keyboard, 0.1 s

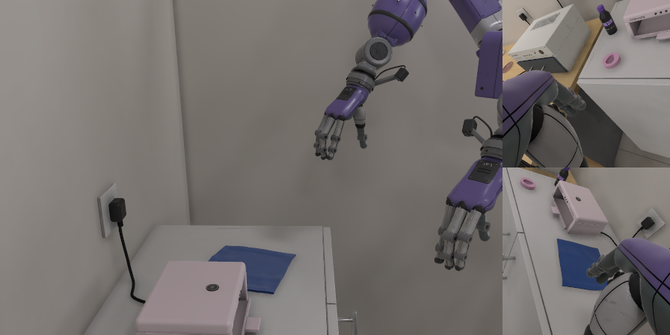R 198 341 1180, 0 100 0, -78 0 -63, 96, tips 15 -12 123, 21 106 124, 4 106 125, -13 107 122. L 316 388 776, 0 100 0, 78 0 63, 96, tips 15 12 123, 21 -106 124, 4 -106 125, -13 -107 122. Camera 1354, -1 30 95, 100 4 0

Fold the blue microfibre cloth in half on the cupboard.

R> f11 L> f12
